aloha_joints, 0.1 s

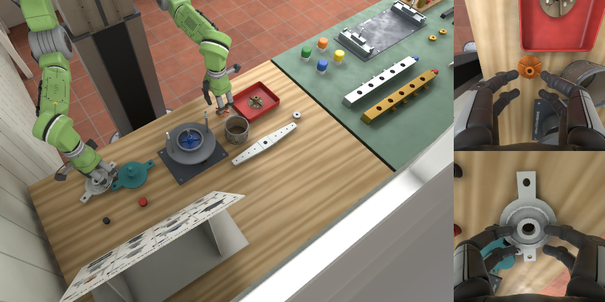R joints 19 -25 47 73 151 111 -79, 425 -284 16, 11 9 -99, -91 -40 -14, 42, tips 19 -29 131, 18 29 131, -18 29 130, -18 -29 131. L joints -6 -29 61 67 138 121 -36, 423 163 52, 0 0 -100, 100 0 0, 34, tips 18 25 147, 18 -25 147, -18 -25 146, -18 25 146. Torso joints 841. Base. Camera 1019 -218 901, -43 30 -85, 58 82 0
[-0.102, -0.515, 1.061, 1.168, 2.412, 2.117, -0.625, 0.27, 0.018, 0.025, 0.147, 0.018, -0.025, 0.147, -0.018, -0.025, 0.146, -0.018, 0.025, 0.146, 0.334, -0.428, 0.815, 1.281, 2.637, 1.941, -1.372, 0.33, 0.019, -0.029, 0.131, 0.018, 0.029, 0.131, -0.018, 0.029, 0.130, -0.018, -0.029, 0.131, 0.841, 0.000, 0.000, 0.000]

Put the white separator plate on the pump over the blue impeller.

[-0.102, -0.515, 1.061, 1.168, 2.412, 2.117, -0.625, 0.27, 0.018, 0.025, 0.147, 0.018, -0.026, 0.147, -0.018, -0.025, 0.146, -0.018, 0.024, 0.147, 0.337, -0.423, 0.810, 1.275, 2.646, 1.939, -1.381, 0.33, 0.019, -0.029, 0.130, 0.018, 0.029, 0.131, -0.018, 0.029, 0.130, -0.018, -0.029, 0.131, 0.841, 0.000, 0.000, 0.000]
